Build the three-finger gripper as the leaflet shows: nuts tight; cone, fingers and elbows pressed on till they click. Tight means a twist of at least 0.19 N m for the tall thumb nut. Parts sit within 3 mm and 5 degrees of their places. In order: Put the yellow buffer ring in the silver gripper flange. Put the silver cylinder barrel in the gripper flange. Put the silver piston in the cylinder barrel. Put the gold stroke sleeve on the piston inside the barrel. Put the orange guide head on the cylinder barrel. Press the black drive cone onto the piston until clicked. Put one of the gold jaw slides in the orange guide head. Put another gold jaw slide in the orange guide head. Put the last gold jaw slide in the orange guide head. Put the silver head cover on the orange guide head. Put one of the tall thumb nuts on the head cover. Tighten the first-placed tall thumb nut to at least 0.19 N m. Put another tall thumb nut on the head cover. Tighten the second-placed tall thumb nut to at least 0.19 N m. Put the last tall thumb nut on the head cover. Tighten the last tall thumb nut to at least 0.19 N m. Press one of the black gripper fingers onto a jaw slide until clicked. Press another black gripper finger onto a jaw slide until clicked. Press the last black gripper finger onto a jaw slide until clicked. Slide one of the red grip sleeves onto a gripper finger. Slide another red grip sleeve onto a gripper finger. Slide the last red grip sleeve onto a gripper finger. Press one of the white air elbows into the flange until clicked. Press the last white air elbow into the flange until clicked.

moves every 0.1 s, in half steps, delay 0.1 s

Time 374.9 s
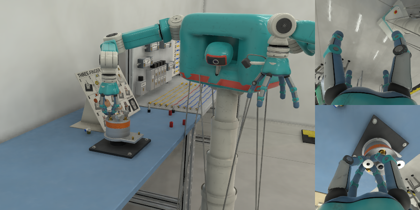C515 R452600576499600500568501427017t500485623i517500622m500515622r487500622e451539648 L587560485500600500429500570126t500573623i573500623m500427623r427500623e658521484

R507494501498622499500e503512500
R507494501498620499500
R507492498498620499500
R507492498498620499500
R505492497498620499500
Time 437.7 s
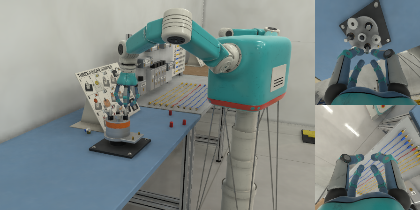C515 R601579745500600501409500541027t500480623i520500623m500520623r480500623e671528759 L470588568495600499505502600026t500520623i520500624m500481623r480500623e516511517

hold
L508494509t500504500i503500499m500496500r496500500
L517494523t500506500i506500499m500494500r494500500
L536492544i505500500
L550494564
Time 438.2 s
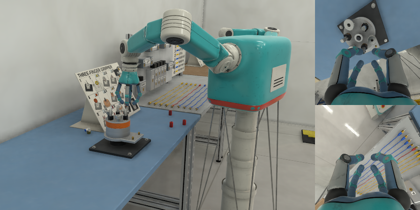C515 R601579745500600501409500541027t500480623i520500623m500520623r480500623e671528759 L474587573495600498505502600035t500525623i524500623m500476623r476500623e515512517

L561502582
L569512591501500498500m500499500e437568533
L571522595e427580548
L572528597
L572538594501500498500
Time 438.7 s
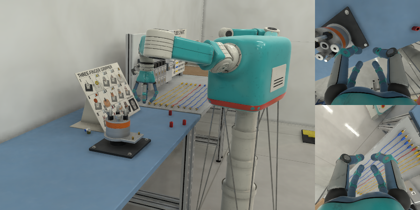C515 R601579745500600501409500541027t500480623i520500623m500520623r480500623e671528759 L492592598497600499505501600038t500526623i525500623m500474623r474500623e498531527

L569544591
L569550589501500498500
L567554587
L566560586501500498500
L561564582
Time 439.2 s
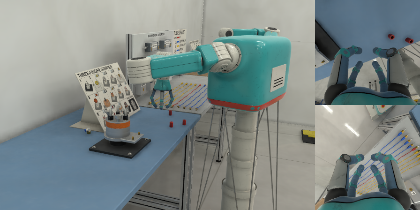C515 R601579745500600501409500541027t500480623i520500623m500520623r480500623e671528759 L508606620498600499505501600038t500526623i525500623m500474623r474500623e486552550

L555562571501500498500
L545556555
L531540537
L520524523
L509510511
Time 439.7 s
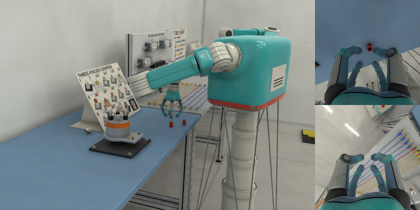C515 R601579745500600501409500541027t500480623i520500623m500520623r480500623e671528759 L519621635498600499505501600038t500526623i525500623m500474623r474500623e487570572

L503502503501500498500
hold
hold
hold
L500506500
L500518500
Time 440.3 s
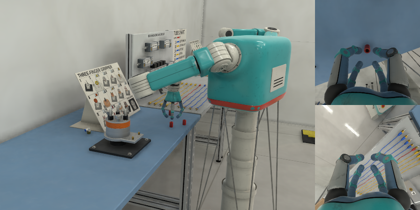C515 R601579745500600501409500541027t500480623i520500623m500520623r480500623e671528759 L520622636499600499505501600038t500526623i525500623m500474623r474500623e487571573

L500530500
L499534502
L500528500
L500516500
hold
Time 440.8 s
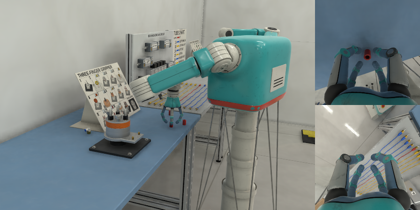C515 R601579745500600501409500541027t500480623i520500623m500520623r480500623e671528759 L520630636499600499505501600038t500526623i525500623m500474623r474500623e489575573

hold
hold
Lt500495500i494500500m500505500r505500500
hold
L500498500t500495500i494500500r505500500
Lt500495500i494500500m500505500r505500500
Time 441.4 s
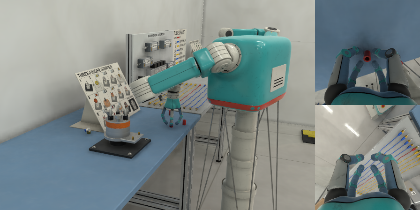C515 R601579745500600501409500541027t500480623i520500623m500520623r480500623e671528759 L520631636499600499505501600031t500522623i522500624m500477623r477500623e489575572

Lt500495500i494500500m500505500r505500500
L501496498t500495500i494500500m500505500r505500500
Lt500495500i494500500m500505500r505500500
Lt500495500i494500500m500505500r506500500
Lt500495500i493500499m500505500r506500500
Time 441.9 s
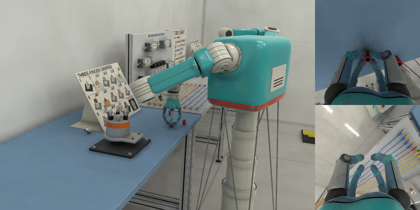C515 R601579745500600501409500541027t500480623i520500623m500520623r480500623e671528759 L520631636499600499505501600018t500515623i514500624m500484623r484500623e489575572

Lt500497498i494500497m500504498r505500497
Lt500492495i487500492m500512493r513500492
Lt500487492i480500487m500519488r520500487
L501494498t500486491i478500485m500521487r522500486
L501488498t500487493i479500487r522500487
